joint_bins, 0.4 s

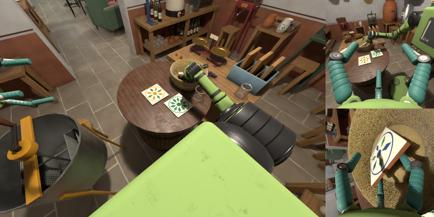R joints 1 45 10 100 11 -71 -103, 494 -571 86, 51 -54 -67, -86 -36 -37, 90. L joints 54 33 -23 90 -48 88 -26, 448 77 403, -29 -95 -10, -88 22 42, 102. Torso joints 830. Camera 106 -43 597, 44 -34 -83, -61 -79 0

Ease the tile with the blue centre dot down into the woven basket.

150 134 121 102 168 104 109 226 128 128 128 128 128 128 128 255 128
